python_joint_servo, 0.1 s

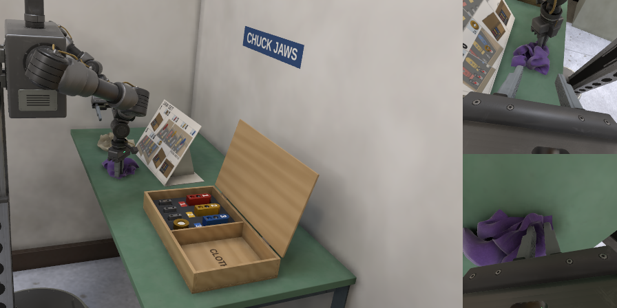R joints 67 -21 -116 65 -65 -13 40, 377 118 16, 1 1 -100, -66 -75 -1, 16. L joints 79 80 -116 106 -28 37 -148, 370 366 190, 5 -81 -58, -100 -5 -1, 58. Torso joints 922. Base. Camera -34 -1774 880, 42 84 -35, 91 -40 12
right.servo_j([1.163, -0.371, -2.020, 1.143, -1.140, -0.234, 0.700])
right.gripper.move(0.016)
left.servo_j([1.379, 1.404, -2.023, 1.849, -0.492, 0.651, -2.587])
left.gripper.move(0.058)
torso.move(0.922)
base.move(0.000, 0.000, 0.000)

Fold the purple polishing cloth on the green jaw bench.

right.servo_j([1.162, -0.372, -2.021, 1.130, -1.141, -0.222, 0.690])
right.gripper.move(0.013)
base.move(0.000, 0.000, 0.001)
